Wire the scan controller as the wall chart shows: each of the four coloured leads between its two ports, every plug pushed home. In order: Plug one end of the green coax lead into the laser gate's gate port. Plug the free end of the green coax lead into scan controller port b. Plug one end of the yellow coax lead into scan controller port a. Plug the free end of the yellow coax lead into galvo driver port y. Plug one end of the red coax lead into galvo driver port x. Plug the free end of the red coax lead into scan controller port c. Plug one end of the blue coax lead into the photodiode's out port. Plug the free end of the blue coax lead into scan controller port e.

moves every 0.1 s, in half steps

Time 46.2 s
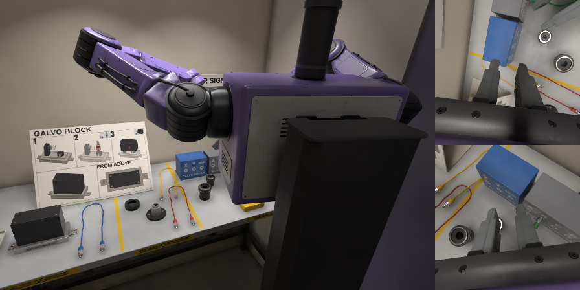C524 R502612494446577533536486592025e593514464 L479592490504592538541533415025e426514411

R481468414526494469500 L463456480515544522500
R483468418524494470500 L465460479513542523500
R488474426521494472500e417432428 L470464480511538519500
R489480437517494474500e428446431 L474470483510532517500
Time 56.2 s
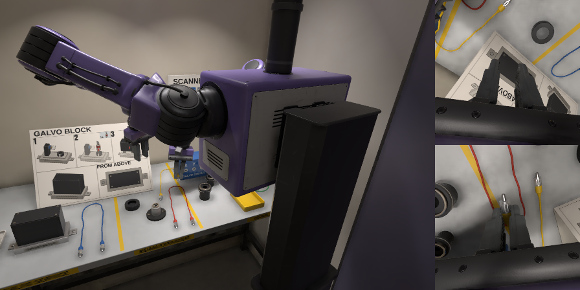C524 R465638471487598487403485482012e536534492 L430614462497599512437508423025e412515385

R518502520491512524500e552494539 L538558499479548500500
R518502520491512524500e553494536 L538558499478548499500
R519502521489512525500 L539558500478548499500
R521502520489512525500 L542558501479548496500
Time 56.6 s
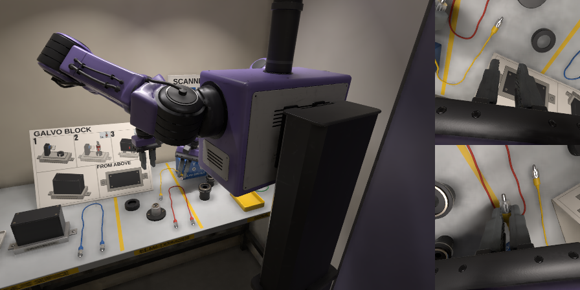C524 R468638474475595484404473489012e544533498 L435623462499600502421500439025e415518396

R522502522486512524500 L540558502481548495500
R522502522488512523500 L539556500480546493500
R519502521488510523500 L537554500482544492500
R517502518489510520500 L533548502483540491500
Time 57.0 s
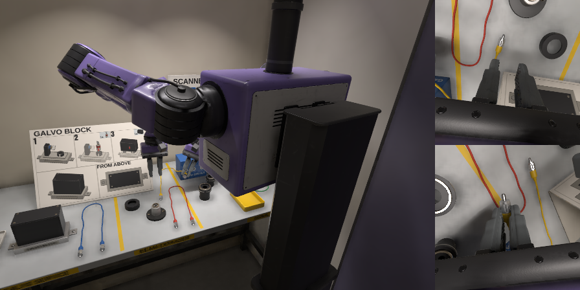C524 R471639477460589479409458498012e554536503 L442633463502599489406498465025e418524407

R515502514489508518500 L529540502486534492500
R511500512492506514500 L522530501490526494500
R509500508 L515520498493518495500
hold
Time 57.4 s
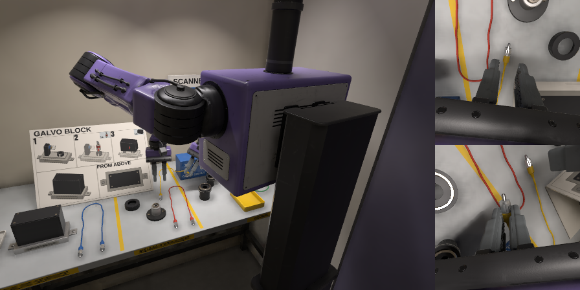C524 R473639479453585477412452503012e561539506 L445638463503598483402499479025e421528412

hold
hold
L500500500
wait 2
L501512502505500501500
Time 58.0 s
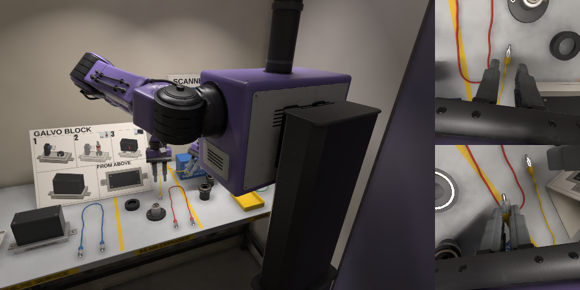C524 R473639479452585477412452503012e562539506 L446638463503598483402500480025e421529413

R500500500 L499526503511500503500
L498550504519500505500
L498566504525498507500
L496574505525498507500
